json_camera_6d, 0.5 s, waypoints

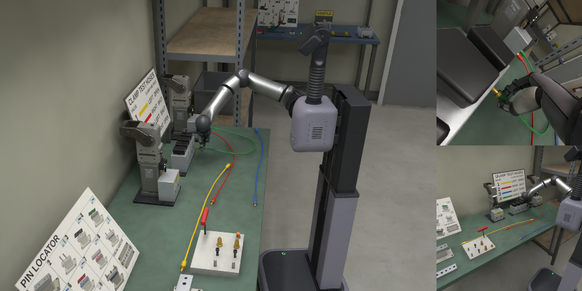R -78 8 2056, -6 87 48, 15 -47 87, 10, tips 12 26 105, 19 48 106, 6 49 104, -9 36 47. Base. Camera 1893, 1 -88 -48
{"arm": {"position": [-0.078, 0.008, 2.056], "rotation": [-0.987, -0.128, 0.100, 0.149, -0.470, 0.870], "gripper": 0.010, "thumb": [0.012, 0.026, 0.105], "index": [0.019, 0.048, 0.106], "middle": [0.006, 0.049, 0.104], "ring": [-0.009, 0.036, 0.047]}, "base": [0.000, 0.000, 0.000]}

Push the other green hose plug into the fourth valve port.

{"arm": {"position": [-0.083, 0.007, 2.057], "rotation": [-0.987, -0.131, 0.097, 0.148, -0.469, 0.870], "gripper": 0.000, "thumb": [0.017, 0.048, 0.096], "index": [0.017, 0.035, 0.100], "middle": [0.005, 0.040, 0.100], "ring": [-0.009, 0.036, 0.047]}, "base": [0.000, 0.000, 0.000]}
